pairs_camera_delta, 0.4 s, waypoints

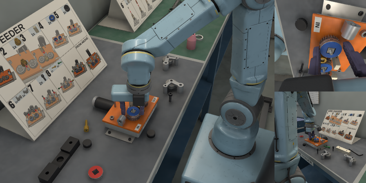R 8 57 892, 3 75 66, -100 0 5, 43. Camera 698, -3 -75 -66

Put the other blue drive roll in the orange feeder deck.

position x=+2 y=-8 z=-7
